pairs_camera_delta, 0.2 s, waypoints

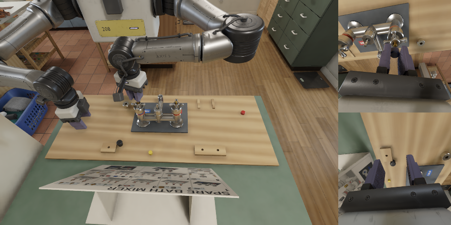R -314 27 605, 5 62 78, -4 -78 62, 46. L -124 -63 621, 5 62 78, -92 -27 27, 18. Base. Camera 1485, -5 -62 -78

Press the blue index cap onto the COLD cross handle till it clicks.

R: position x=+0 y=+0 z=+0 | L: position x=-1 y=+2 z=+3 grip=-8 | base forward=+0 left=+0 turn_left=+0.0
